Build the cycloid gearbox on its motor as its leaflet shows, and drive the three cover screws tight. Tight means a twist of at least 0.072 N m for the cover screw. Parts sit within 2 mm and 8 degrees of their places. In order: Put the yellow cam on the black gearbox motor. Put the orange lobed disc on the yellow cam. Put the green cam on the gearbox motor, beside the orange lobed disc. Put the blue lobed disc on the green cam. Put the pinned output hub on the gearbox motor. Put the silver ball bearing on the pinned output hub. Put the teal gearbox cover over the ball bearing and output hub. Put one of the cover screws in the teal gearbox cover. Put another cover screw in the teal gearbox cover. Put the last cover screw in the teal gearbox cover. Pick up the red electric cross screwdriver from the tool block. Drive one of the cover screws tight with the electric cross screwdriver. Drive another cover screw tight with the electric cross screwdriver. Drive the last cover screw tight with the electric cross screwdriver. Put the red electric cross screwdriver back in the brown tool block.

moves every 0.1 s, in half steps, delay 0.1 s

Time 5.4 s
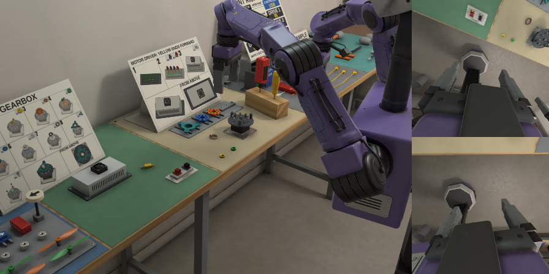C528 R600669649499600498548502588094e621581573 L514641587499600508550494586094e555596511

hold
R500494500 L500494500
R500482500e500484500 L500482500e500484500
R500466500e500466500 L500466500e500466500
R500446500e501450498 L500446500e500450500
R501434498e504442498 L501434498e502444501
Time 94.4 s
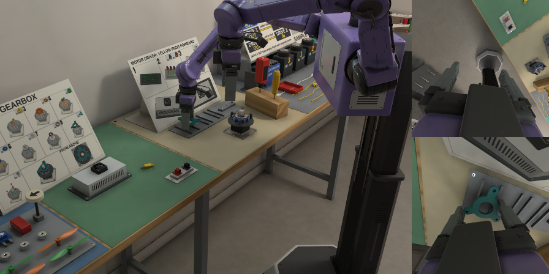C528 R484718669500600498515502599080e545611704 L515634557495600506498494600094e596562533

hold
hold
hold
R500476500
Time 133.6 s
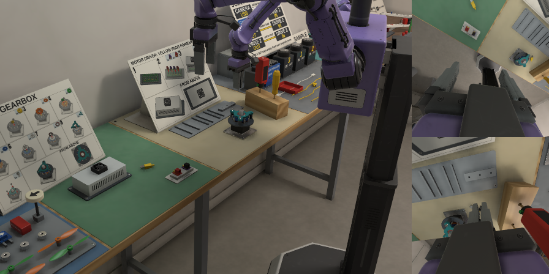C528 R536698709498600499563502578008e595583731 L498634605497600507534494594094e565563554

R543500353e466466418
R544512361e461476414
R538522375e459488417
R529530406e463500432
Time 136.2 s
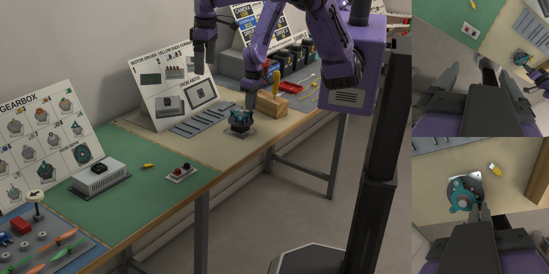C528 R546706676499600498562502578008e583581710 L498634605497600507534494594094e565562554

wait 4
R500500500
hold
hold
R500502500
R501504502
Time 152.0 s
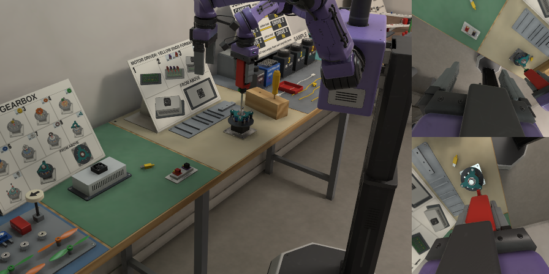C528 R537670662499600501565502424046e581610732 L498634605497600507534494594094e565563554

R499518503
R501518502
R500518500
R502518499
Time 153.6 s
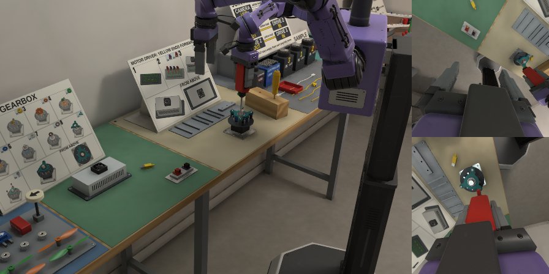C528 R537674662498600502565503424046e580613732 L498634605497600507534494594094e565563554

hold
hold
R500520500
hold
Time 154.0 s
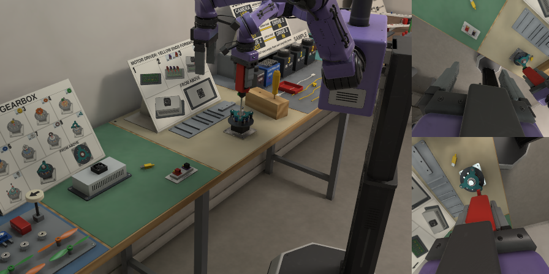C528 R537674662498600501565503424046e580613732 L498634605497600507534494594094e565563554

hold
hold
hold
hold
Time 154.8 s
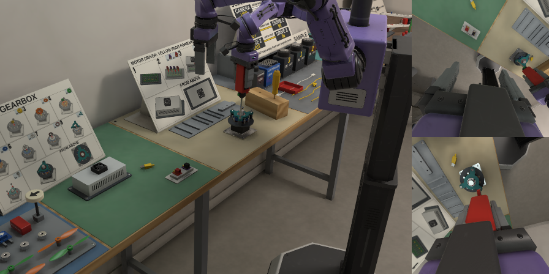C528 R537674662498600501565503424046e580613732 L498634605497600507534494594094e565563554

hold
hold
hold
hold
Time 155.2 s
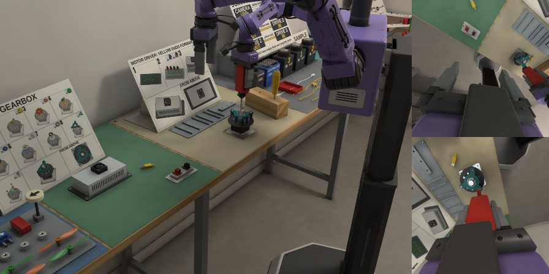C528 R537674662498600501565503424046e580613732 L498634605497600507534494594094e565563554

hold
hold
hold
hold
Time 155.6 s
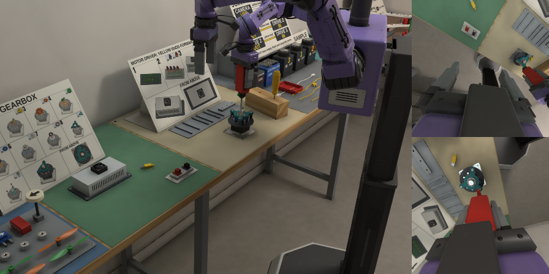C528 R537674662498600501565502424046e580614732 L498634605497600507534494594094e565563554

hold
R501514502
hold
hold
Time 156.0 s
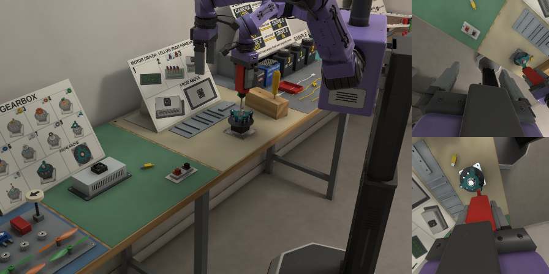C528 R537674662498600501565502424046e580614732 L498634605497600507534494594094e565563554

R501506502
R501498502
R501482502
R499466504
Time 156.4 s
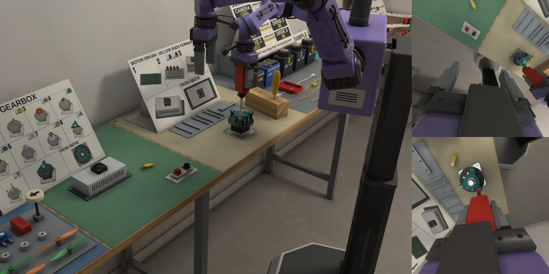C528 R537675662498600501565502424046e580613732 L497634605497600507534494594094e565563554

R494458521
R487456542
R478478566e523506530
R469490584e527512535
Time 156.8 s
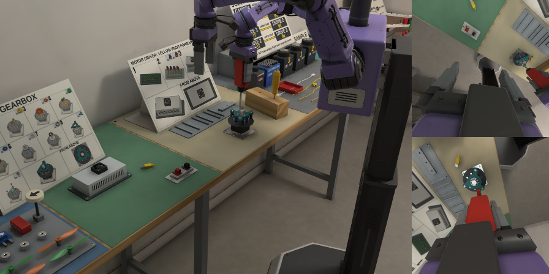C528 R535669667499600501565502424046e582611734 L498634605497600507534494594094e565563554

R469500582e527518535
R473502570
R486502545
hold
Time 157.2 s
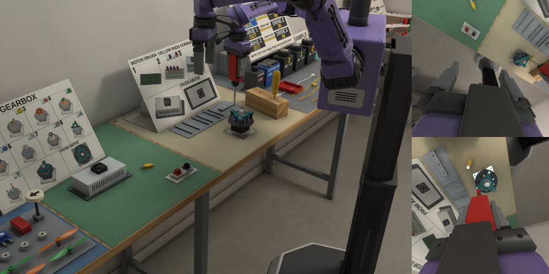C528 R531669679499600501565501424046e586613739 L498634605497600507534494594094e565563554

R500498506
hold
hold
hold
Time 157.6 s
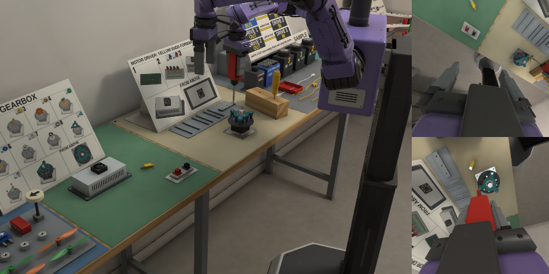C528 R531669680499600501565502424046e587613740 L498634605497600507534494594094e565563554

R500498500
hold
hold
hold
R499506498
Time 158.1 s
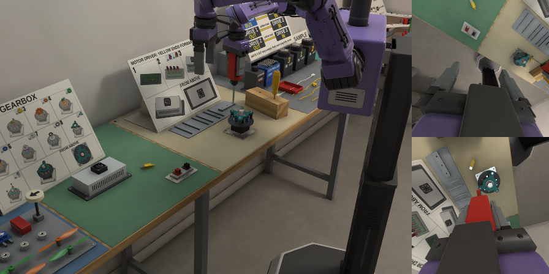C528 R531669680499600501565502424046e587613740 L498634605497600507534494594094e565563554

R497514497
R497520497
R497518497
R499518498
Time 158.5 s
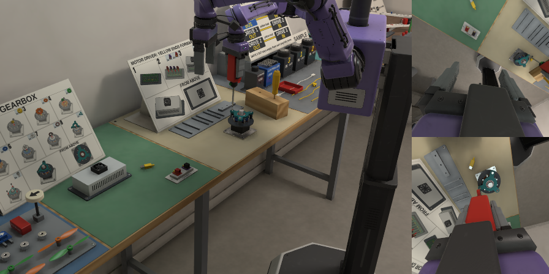C528 R530672679499600501565502424046e586615739 L498634605497600507534494594094e565563554

R500516500
R502516499
R502516499
hold
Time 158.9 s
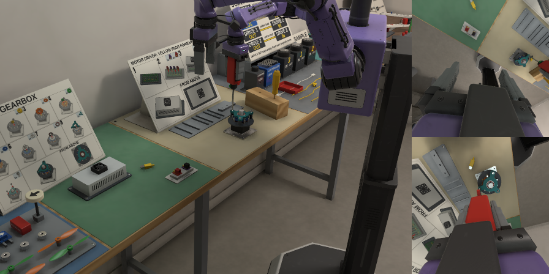C528 R530673679498600502565503424046e586615739 L498634605497600507534494594094e565563554

R500518500
hold
hold
hold
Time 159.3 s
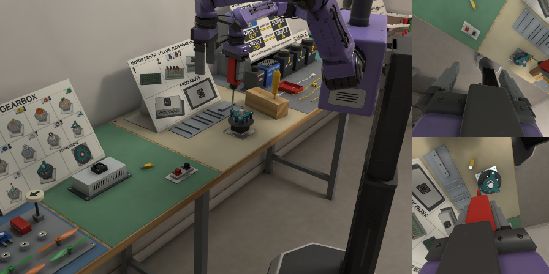C528 R530673679498600502565503424046e586615739 L498634605497600507534494594094e565563554

hold
hold
R500518500
hold
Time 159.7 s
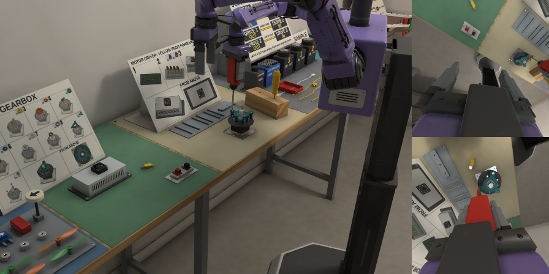C528 R530674679498600502565503424046e586615739 L498634605497600507534494594094e565563554

R500518500
hold
hold
hold
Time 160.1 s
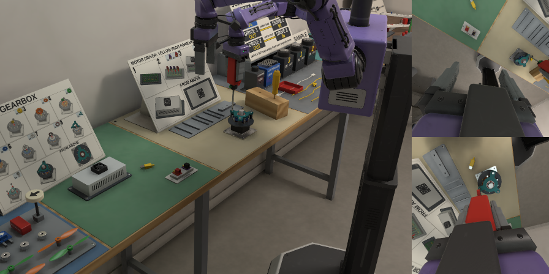C528 R530674679498600502565503424046e586615739 L498634605497600507534494594094e565563554

hold
R501516502
hold
hold
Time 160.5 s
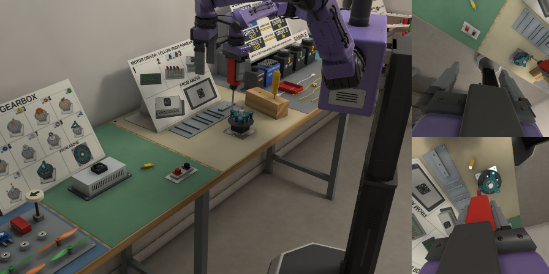C528 R530674679498600502565503424046e586616740 L498634605497600507534494594094e565563554

R500516500
hold
R498516501
hold
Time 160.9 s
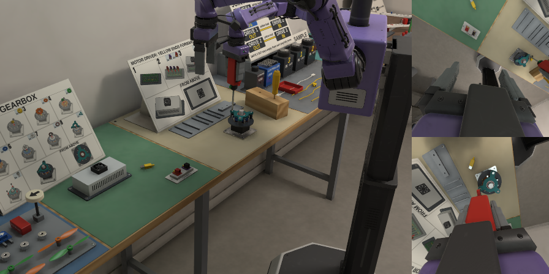C528 R530674679498600502565503424046e586616739 L498634605497600507534494594094e565563554

hold
hold
hold
hold
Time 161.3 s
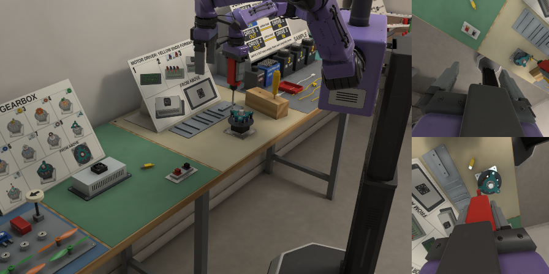C528 R530674679498600502565502424046e586616739 L498634605497600507534494594094e565563554

hold
hold
hold
R500512500
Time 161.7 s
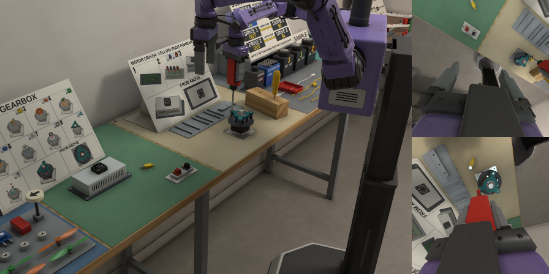C528 R530675679499600502565502424046e586616739 L498634605497600507534494594094e565563554

hold
hold
hold
R501510502
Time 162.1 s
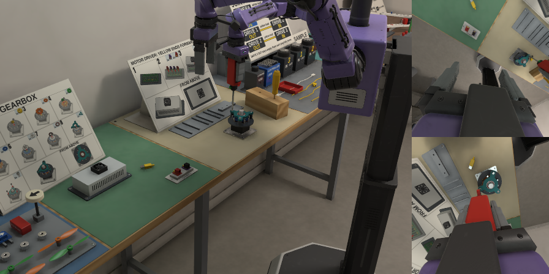C528 R530675679498600502565502424046e586616739 L498634605497600507534494594094e565563554

hold
R500504500
R500498500
R500482500
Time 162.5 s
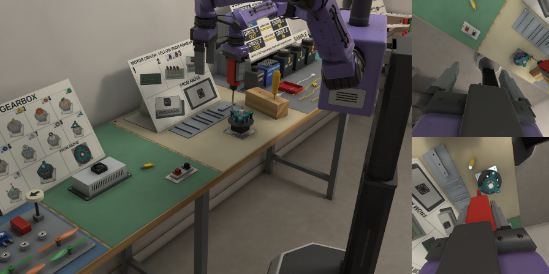C528 R530675679498600502565502424046e586616740 L498634605497600507534494594094e565563554

R504466499
R522458497e511478507
R548464492e517482513
R574478488
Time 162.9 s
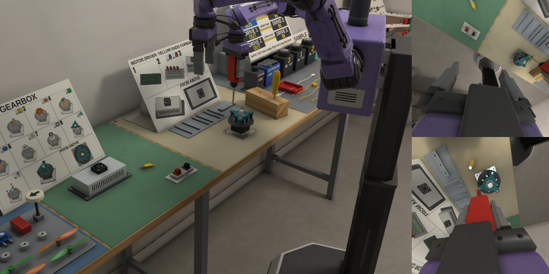C528 R534670678499600501565502424046e587613740 L498634605497600507534494594094e565563554

R589488487
R585496488
R575502490
R549502494
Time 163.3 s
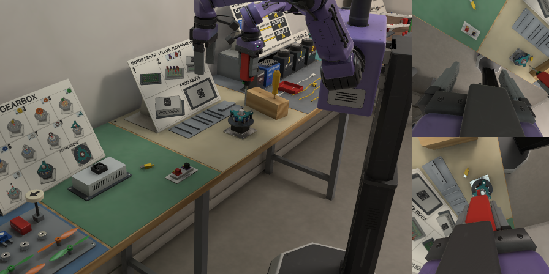C528 R546669677498600501565502424046e592611744 L498634605497600507534494594094e565563554

R528502495
hold
hold
hold
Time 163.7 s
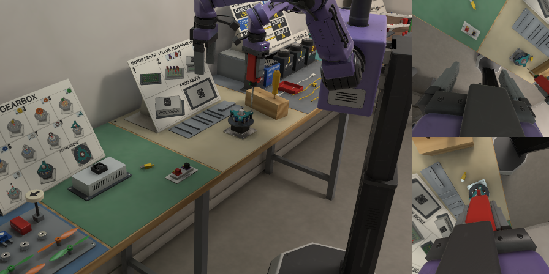C528 R548669676499600501564502424046e593611745 L498634605497600507534494594094e565563554

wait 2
R502504499
R500512500
R500518500
R500518500
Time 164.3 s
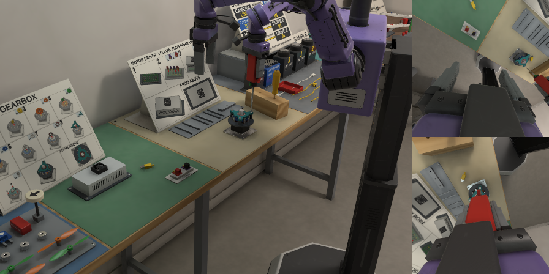C528 R548671676499600501565502424046e593611745 L498634605497600507534494594094e565563554

R500518500
R502516499e499516503
R502516499
R500514500
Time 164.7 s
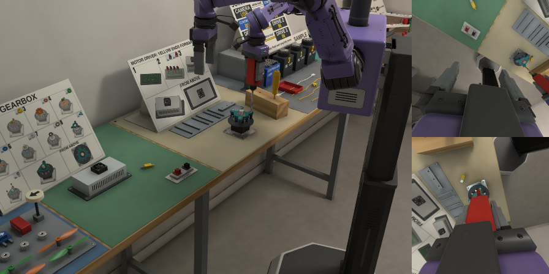C528 R548674676499600501565502424046e593613746 L498634605497600507534494594094e565563554

R500512500
hold
hold
R501514502
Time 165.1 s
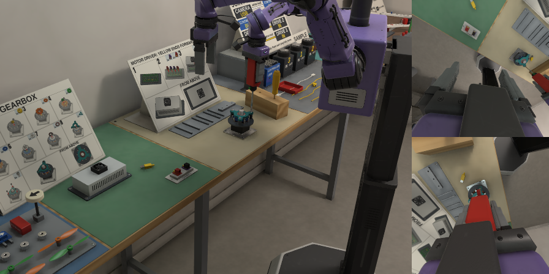C528 R549674676498600502565502424046e593614745 L498634605497600507534494594094e565563554

hold
hold
hold
R500514500
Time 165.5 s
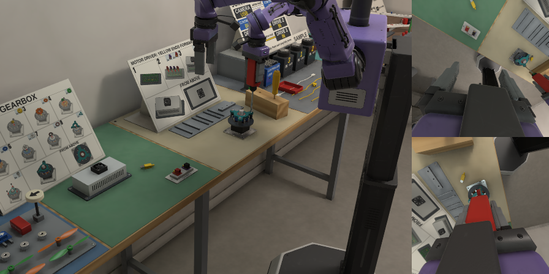C528 R549674676498600502565502424046e593614746 L498634605497600507534494594094e565563554

hold
hold
hold
hold
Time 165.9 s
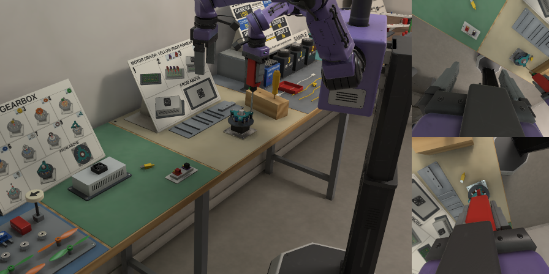C528 R549674676498600502565503424046e593614745 L498634605497600507534494594094e565563554

hold
R499514503
hold
hold
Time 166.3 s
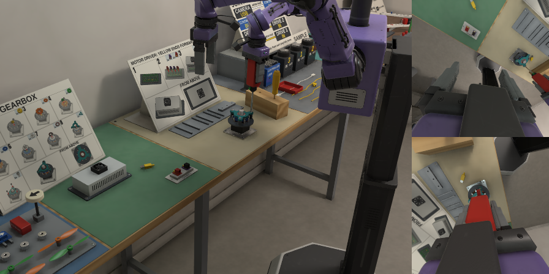C528 R549674676498600502565502424046e593614746 L498634605497600507534494594094e565563554

hold
hold
R500514500
hold
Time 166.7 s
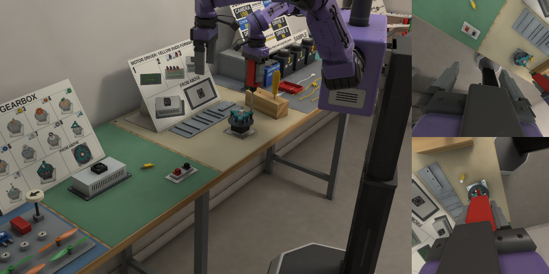C528 R548675676498600501565502424046e593614746 L498634605497600507534494594094e565563554

hold
hold
hold
hold
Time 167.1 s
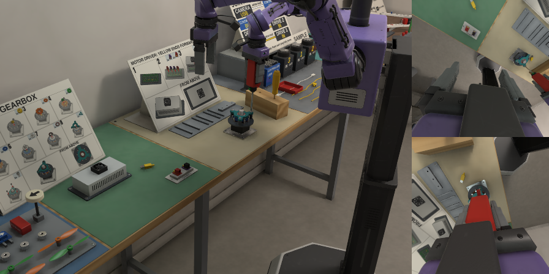C528 R549675676498600502565502424046e593614745 L498634605497600507534494594094e565563554

hold
hold
R501512502
hold
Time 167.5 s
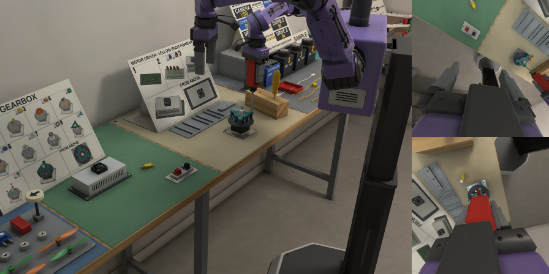C528 R548675676498600502565503424046e593614745 L498634605497600507534494594094e565563554

hold
hold
R500510500
hold
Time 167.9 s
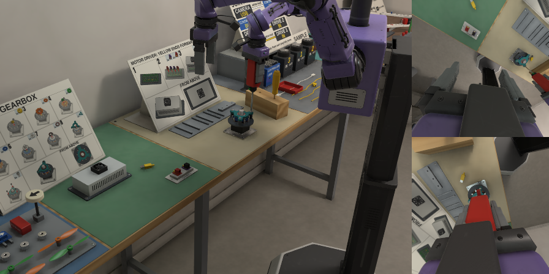C528 R549675676498600501565502424046e593614746 L498634605497600507534494594094e565563554

hold
hold
R501504502
R501496502
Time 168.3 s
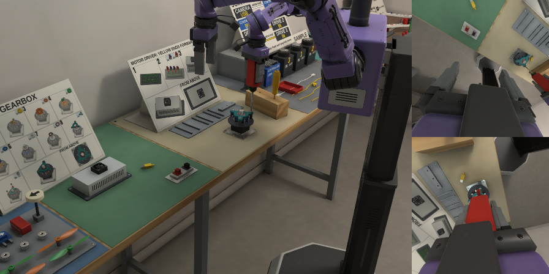C528 R548675676498600502565502424046e593614745 L498634605497600507534494594094e565563554

R501480502
R500466500
R502460499
R504462499
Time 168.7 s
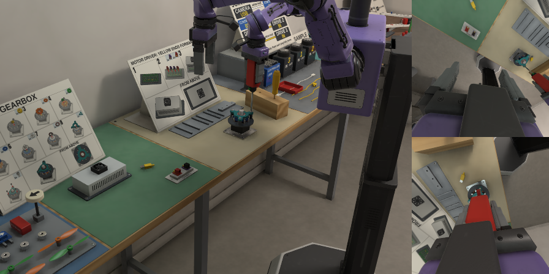C528 R548671677499600501565502424046e593612745 L497634605497600507534494594094e565563554

hold
R500490500
hold
R498498501
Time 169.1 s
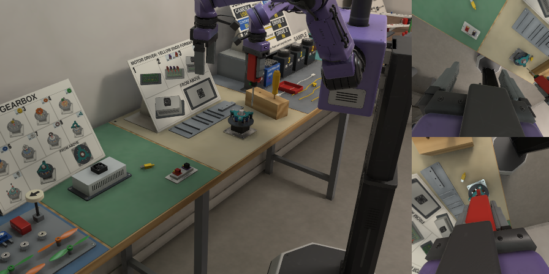C528 R548669676499600501565502424046e593611745 L498634605497600507534494594094e565563554

hold
hold
hold
hold
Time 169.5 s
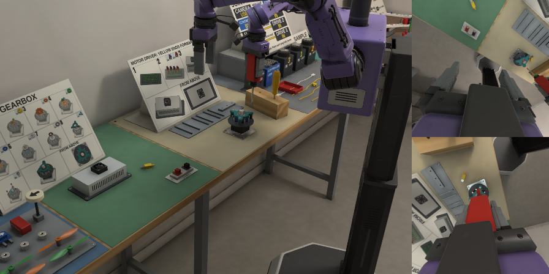C528 R548669676499600501565502424046e593610745 L498634605497600507534494594094e565563554

hold
R481490513
R464482531
R457476567e521508518
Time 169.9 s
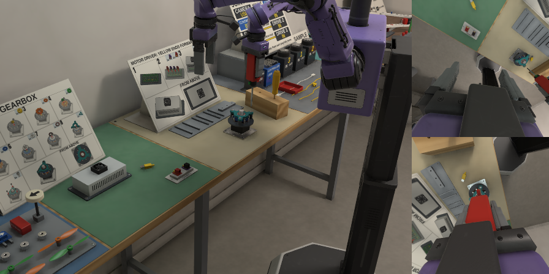C528 R545668679499600501565502424046e593610745 L498634605497600507534494594094e565563554

R463476603
R485482632
R509490645
R532498645
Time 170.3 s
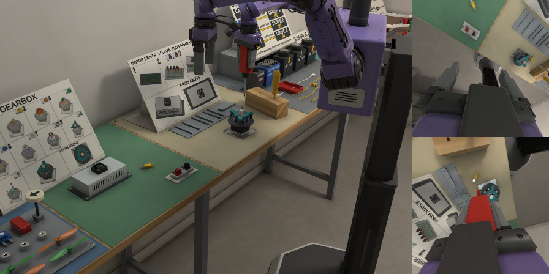C528 R543665698499600501565501424046e602612752 L497634605497600507534494594094e565562554

R547506640e613530555
R560512634
R571518628
R577522616
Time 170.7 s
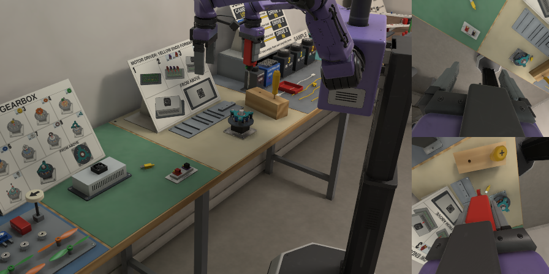C528 R550667717498600501565502424046e620617760 L498634605497600507534494594094e565563554

R578526600
R567526574
R552522548
R532518525
